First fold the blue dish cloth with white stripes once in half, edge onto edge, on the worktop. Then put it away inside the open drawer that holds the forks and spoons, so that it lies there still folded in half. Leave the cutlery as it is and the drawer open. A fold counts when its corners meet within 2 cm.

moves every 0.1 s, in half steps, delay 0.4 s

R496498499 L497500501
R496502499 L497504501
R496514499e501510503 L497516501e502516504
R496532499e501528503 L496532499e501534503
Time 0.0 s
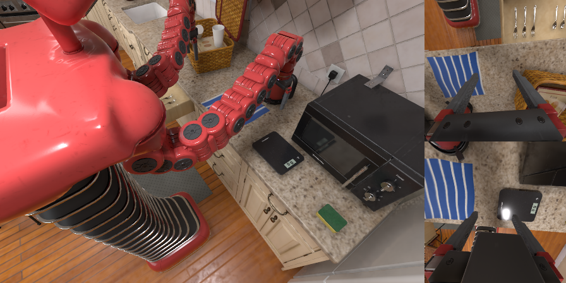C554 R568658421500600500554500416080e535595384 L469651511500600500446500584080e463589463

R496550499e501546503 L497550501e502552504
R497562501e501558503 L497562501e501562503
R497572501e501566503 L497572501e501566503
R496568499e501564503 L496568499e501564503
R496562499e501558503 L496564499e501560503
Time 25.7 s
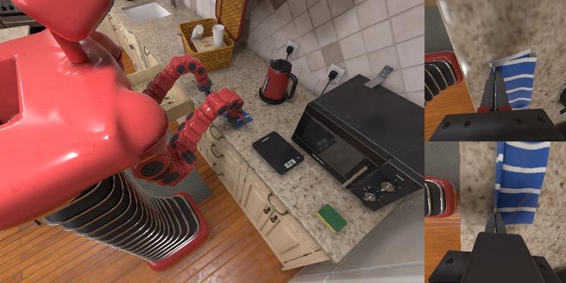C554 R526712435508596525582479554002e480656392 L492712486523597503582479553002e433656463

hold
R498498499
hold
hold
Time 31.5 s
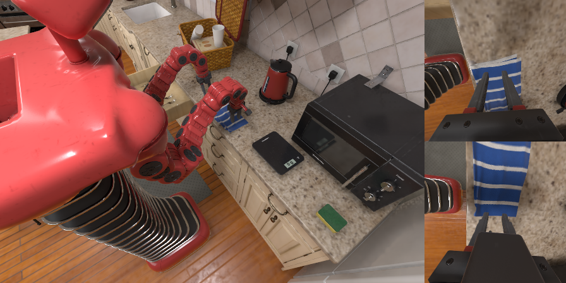C554 R528699434504598519583486554030e487646394 L490701490515599502583486554030e439647465

R548484500496500502500 L536500526500500512500e605474485
R550486500496502502500e589466481 L536498526500500512500e606464491
R548490500496500502500e587460480 L534498525498500513500e603450496
R547488497496502502500e581454481 L532496524500500512500e594440502
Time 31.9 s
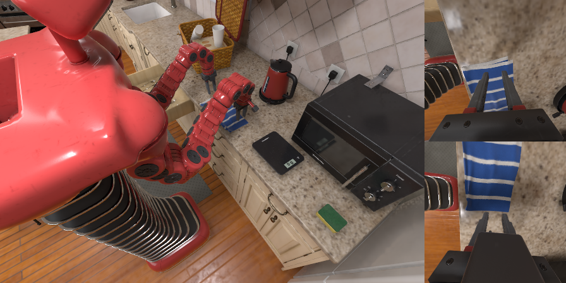C554 R535697436503599516583488555030e498642392 L496701495511599501584490554030e453643462

R530490498e558466488 L521492519502502508500
Re532482495
R500494500500500500500
hold
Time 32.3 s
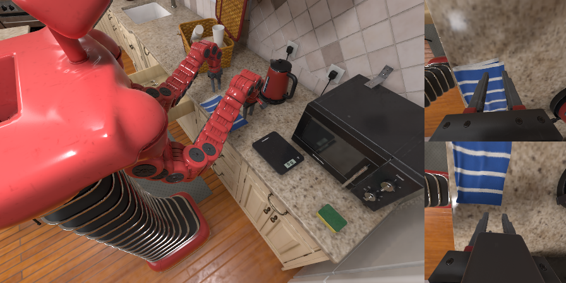C554 R544695436502599513583491555030e512637389 L503702499504600499584497555030e470637460

L496498502
R497500501 L499498502500500500500
hold
hold
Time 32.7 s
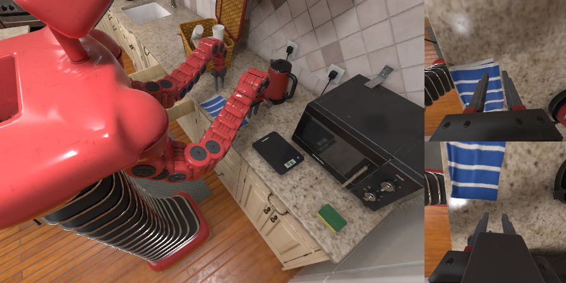C554 R548694435501599512584493554030e519633388 L506701501500600499584500554030e477632460

hold
L496500499
hold
R496498499
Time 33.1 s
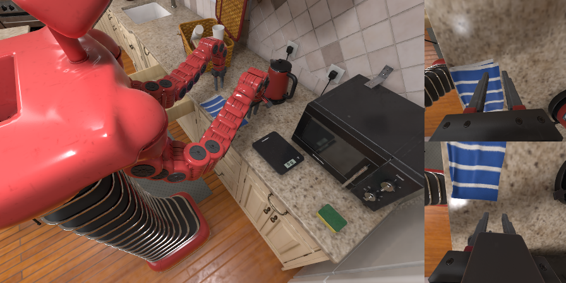C554 R548694436501599512584493554030e519633388 L506701501500600500584500554030e477631460

hold
L496500499
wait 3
L499504502500498500493
L501508503500498500485e514488500
L502516501e518484498
L501520498500500500484e517486497
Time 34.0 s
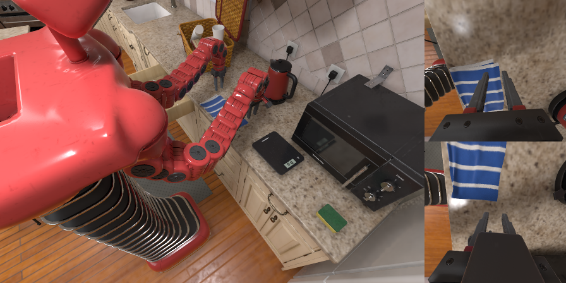C554 R548694436501599512584493554030e519633388 L506701501500600500584500554030e477632460

L504522501e513492502
L504528501500500500493
L503530502
L502530504
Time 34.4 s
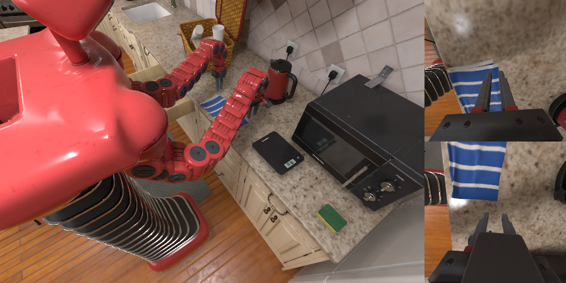C554 R548694436501599512584493554030e519633388 L506703501500600499584500555009e479631460

L505530503501500498500
L503528502
L503522499
L501516503
